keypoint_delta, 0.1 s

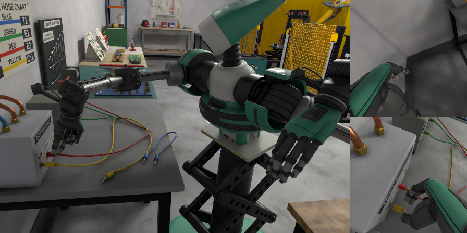R -354 424 716, -29 89 -35, -14 33 94, 23, tips 15 28 124, 24 66 125, 6 66 125, -10 40 66, -21 39 60. L 263 288 474, 0 100 0, 85 0 53, 96, tips 15 12 123, 21 -106 124, 4 -106 125, -13 -107 122, -28 -104 102. Base. Camera 520, 2 38 93, 100 -5 0

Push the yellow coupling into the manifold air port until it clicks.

R507498499488496498486497507t500501500i500500500m500499500r500500500l500500500 L500500500 B500500500
